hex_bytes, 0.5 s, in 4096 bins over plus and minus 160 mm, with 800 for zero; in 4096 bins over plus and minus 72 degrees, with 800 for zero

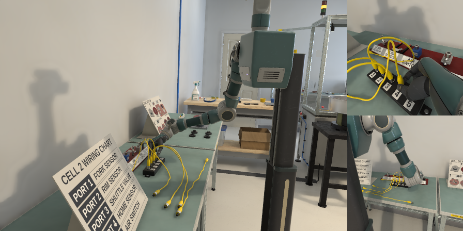R -83 487 1417, 7 71 -70, -99 -3 -13, 0, tips 21 37 124, 16 59 126, 7 45 62, -10 43 56, -22 42 51. Base. Camera 535, 1 18 98, 100 -3 0

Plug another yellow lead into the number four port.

7FA7FD801800800800FE6800800800800800800800800800800800800800800800800800800
